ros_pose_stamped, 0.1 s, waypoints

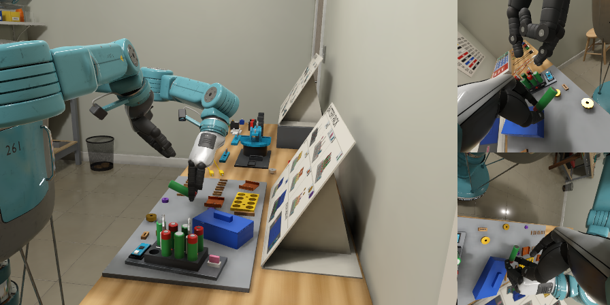R 453 0 194, 64 0 -77, -39 86 -32, 15, tips 15 26 124, 16 67 125, 6 43 74. L 505 20 96, -17 0 -99, 3 100 0, 5, tips 15 -33 124, 15 -61 126, 7 -44 65. Camera 611 -827 442, -3 96 -28, 100 4 2
right_pose: {position: {x: 0.4529, y: -0.0001, z: 0.1944}, orientation: {x: -0.245, y: 0.908, z: -0.090, w: 0.329}}
right_gripper: {position: 0.0145}
right_thumb: {thumb_x: 0.0151, thumb_y: 0.0257, thumb_z: 0.1242}
right_index: {index_x: 0.0157, index_y: 0.0673, index_z: 0.1253}
right_middle: {middle_x: 0.0058, middle_y: 0.0432, middle_z: 0.0739}
left_pose: {position: {x: 0.5050, y: 0.0204, z: 0.0956}, orientation: {x: -0.017, y: -0.996, z: 0.000, w: 0.085}}
left_gripper: {position: 0.0051}
left_thumb: {thumb_x: 0.0148, thumb_y: -0.0326, thumb_z: 0.1244}
left_index: {index_x: 0.0153, index_y: -0.0613, index_z: 0.1258}
left_middle: {middle_x: 0.0065, middle_y: -0.0441, middle_z: 0.0645}

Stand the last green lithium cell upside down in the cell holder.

right_pose: {position: {x: 0.4528, y: -0.0005, z: 0.1942}, orientation: {x: -0.245, y: 0.908, z: -0.089, w: 0.329}}
right_gripper: {position: 0.0150}
right_thumb: {thumb_x: 0.0152, thumb_y: 0.0253, thumb_z: 0.1241}
right_index: {index_x: 0.0155, index_y: 0.0676, index_z: 0.1253}
right_middle: {middle_x: 0.0057, middle_y: 0.0431, middle_z: 0.0740}
left_pose: {position: {x: 0.5063, y: 0.0074, z: 0.1116}, orientation: {x: -0.004, y: -0.981, z: -0.004, w: 0.192}}
left_gripper: {position: 0.0000}
left_thumb: {thumb_x: 0.0159, thumb_y: -0.0427, thumb_z: 0.1215}
left_index: {index_x: 0.0163, index_y: -0.0514, index_z: 0.1229}
left_middle: {middle_x: 0.0065, middle_y: -0.0451, middle_z: 0.0635}
